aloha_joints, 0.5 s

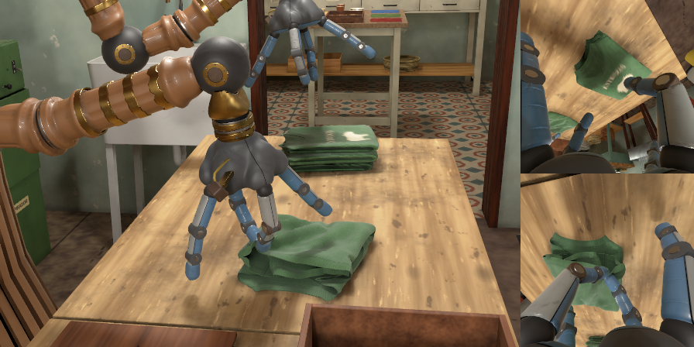R joints 9 -1 -1 110 6 -101 -128, 559 -279 57, 15 9 -98, -52 86 0, 0, tips 0 -11 176, 116 0 177, 0 7 173, -125 0 173. L joints 18 16 -8 109 16 -114 -103, 656 288 202, 21 -18 -96, 20 97 -14, 89, tips 0 54 179, 144 0 159, 0 -54 179, -146 0 158. Torso joints 513. Camera 610 -1205 500, -5 94 -34, 100 4 -3
[0.308, 0.277, -0.139, 1.909, 0.279, -1.987, -1.790, 0.46, 0.000, 0.054, 0.179, 0.144, 0.000, 0.159, 0.000, -0.054, 0.179, -0.146, 0.000, 0.158, 0.162, -0.019, -0.018, 1.919, 0.111, -1.756, -2.230, 0.00, 0.000, -0.011, 0.176, 0.116, 0.000, 0.177, 0.000, 0.007, 0.173, -0.125, 0.000, 0.173, 0.513]

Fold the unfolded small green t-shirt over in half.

[0.308, 0.277, -0.139, 1.908, 0.279, -1.987, -1.790, 0.46, 0.000, 0.054, 0.179, 0.147, 0.000, 0.157, 0.000, -0.055, 0.178, -0.146, 0.000, 0.157, 0.179, -0.039, 0.001, 1.921, 0.115, -1.743, -2.267, 0.00, 0.000, 0.009, 0.162, 0.116, 0.000, 0.177, 0.000, -0.017, 0.155, -0.129, 0.000, 0.171, 0.513]
